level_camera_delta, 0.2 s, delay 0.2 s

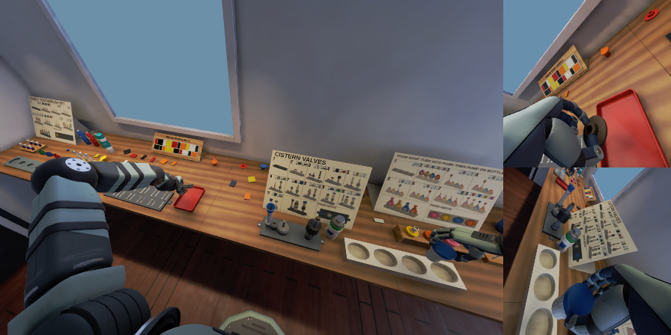R 592 538 191, 0 100 -1, -56 0 83, 46, tips 12 11 104, 18 69 105, 3 70 106, -11 63 102. L -341 651 509, -1 100 -1, 25 0 -97, 7, tips 14 -25 90, 17 -52 92, 5 -38 53, -8 -36 47. Base. Head 16 44. Camera 750, 0 70 72, 100 0 0

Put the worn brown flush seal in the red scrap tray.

R500499499500500500485t500521496i499487498m500492499r501498500 L501515499500499500493t502486493i501516491m500500500r500500500 B500500500
